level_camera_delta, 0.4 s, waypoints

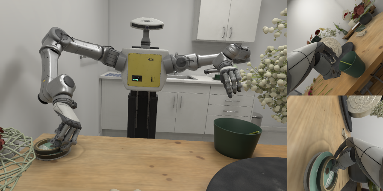R -259 318 553, -29 83 -48, 85 0 -52, 0, tips 18 40 123, 19 62 124, 7 48 68, -11 47 60. L 379 152 786, 9 84 -54, 27 50 82, 39, tips 14 -23 134, 25 -79 135, 6 -78 135, -11 -79 131. Camera 345, 1 23 97, 100 -5 0

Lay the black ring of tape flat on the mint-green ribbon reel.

R500500500500500500506t499493500i499506500m500500501r500500500 L500500500t500501500m500500500r500500500
